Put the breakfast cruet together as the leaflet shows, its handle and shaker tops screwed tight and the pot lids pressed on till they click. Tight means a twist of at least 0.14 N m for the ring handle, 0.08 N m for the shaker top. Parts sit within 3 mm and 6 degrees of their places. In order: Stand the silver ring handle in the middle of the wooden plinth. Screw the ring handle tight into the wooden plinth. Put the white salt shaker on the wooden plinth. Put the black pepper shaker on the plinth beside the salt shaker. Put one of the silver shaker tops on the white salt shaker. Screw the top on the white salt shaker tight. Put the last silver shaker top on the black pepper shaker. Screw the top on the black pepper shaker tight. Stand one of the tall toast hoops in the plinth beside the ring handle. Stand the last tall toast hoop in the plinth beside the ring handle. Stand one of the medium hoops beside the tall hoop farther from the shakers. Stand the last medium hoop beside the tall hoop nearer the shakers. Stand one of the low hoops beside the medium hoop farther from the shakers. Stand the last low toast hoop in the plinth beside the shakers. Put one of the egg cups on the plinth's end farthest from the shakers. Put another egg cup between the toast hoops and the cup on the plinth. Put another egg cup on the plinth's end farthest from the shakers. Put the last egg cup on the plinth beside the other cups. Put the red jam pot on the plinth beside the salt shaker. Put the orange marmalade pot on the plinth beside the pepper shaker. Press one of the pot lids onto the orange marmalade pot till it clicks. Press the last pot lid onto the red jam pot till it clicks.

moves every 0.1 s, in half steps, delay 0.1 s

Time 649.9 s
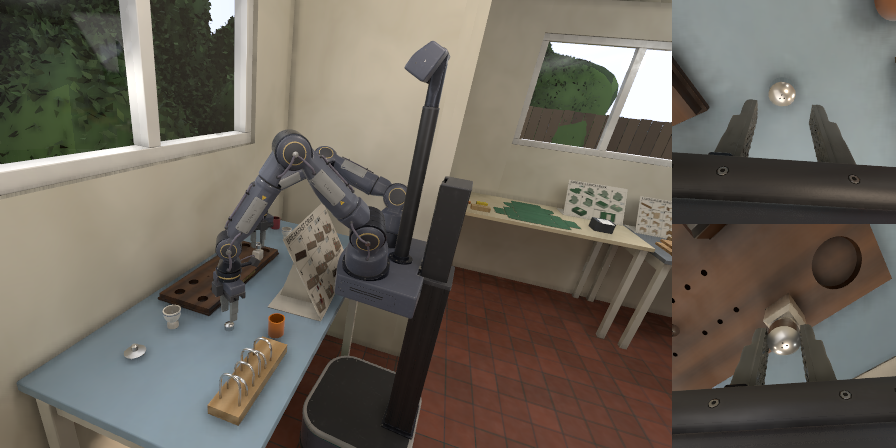C522 R438662563500600500574500567027e497575607 L438670462500600500567500426046e476544473

R505498502
R506498504 L502498504
hold
hold
hold
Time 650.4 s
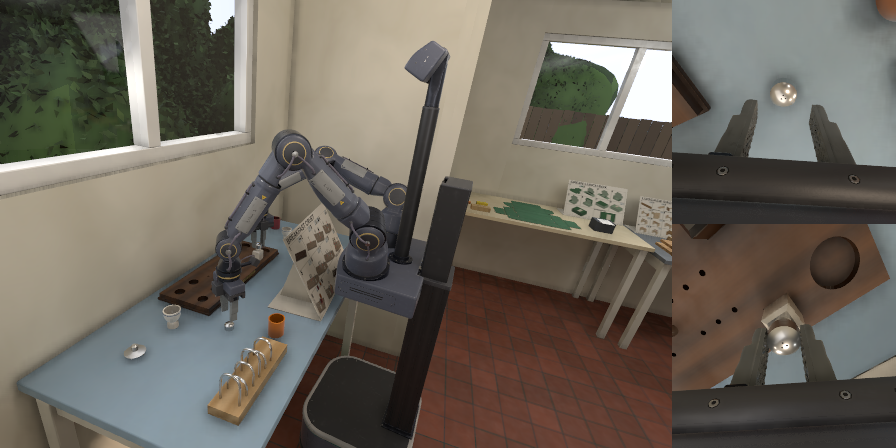C522 R438662564500600500574500567027e497575607 L438670462500600500567500426046e476544473

R502500499
R502502499
R503504501
R501506502
R503506501
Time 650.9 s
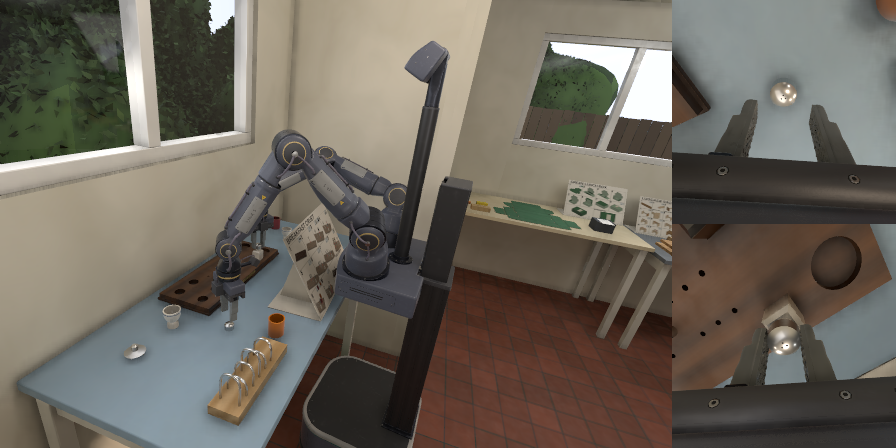C522 R438663564500600500574500567027e497575607 L438670462500600500567500426046e476544473

R503506501
R503504501
R503504501
R503496501
hold
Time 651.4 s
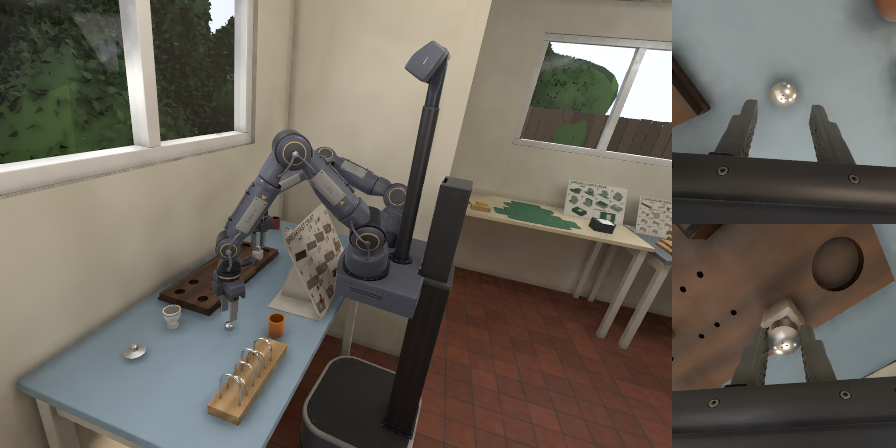C522 R438664564500600500574500567027e496576607 L438670462500600500567500426046e476544473

hold
hold
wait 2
R503498501500506500500
R503500501500520500500
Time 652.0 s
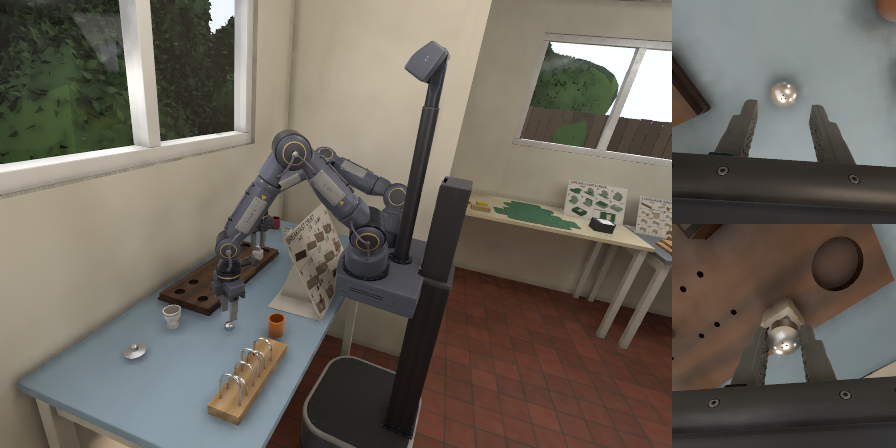C522 R438664564500600500574500567027e497576607 L438670462500600500567500426046e476544473

R503502501500536500500
R503502501500548500500
R503504501500556500500
R504504500500560500500
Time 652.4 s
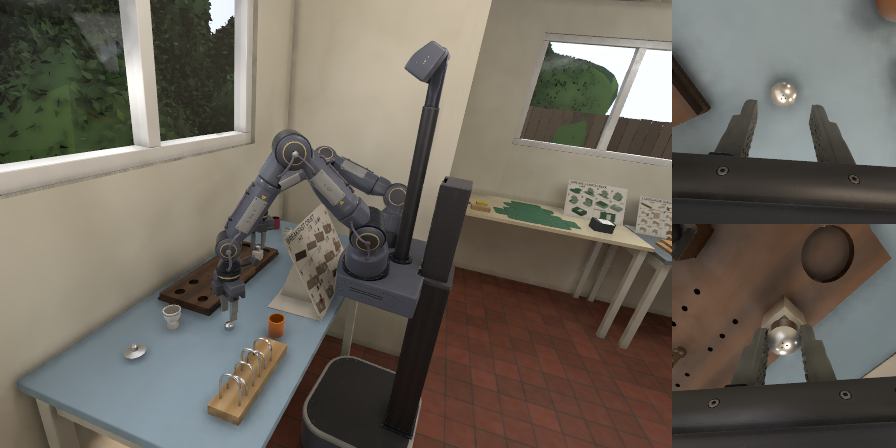C522 R438664564500600500588500547027e497575606 L438670462500600500567500426046e476544473

R504504500500558500500
R504504500500558500500
R504504500500558500500
R504504500500558500500
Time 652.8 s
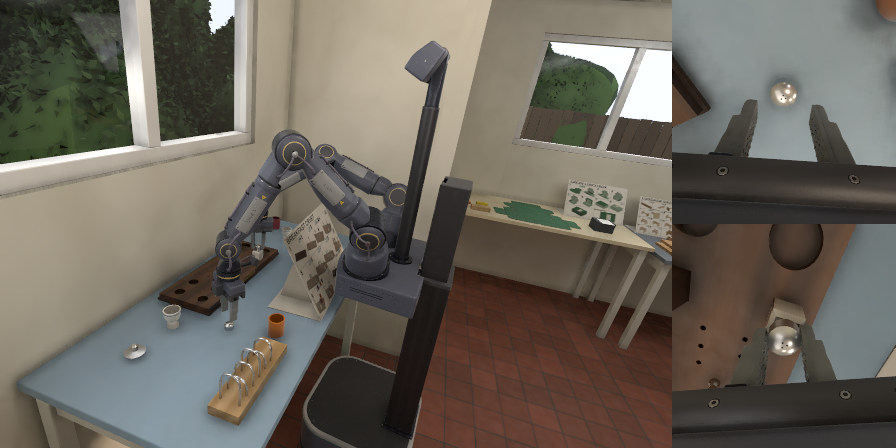C522 R438664564500600500600500503027e497572604 L438670462500600500567500426046e476544473

R504502500500560500500
R504502500500560500500
R504504500499558498500
R504504500499558498500
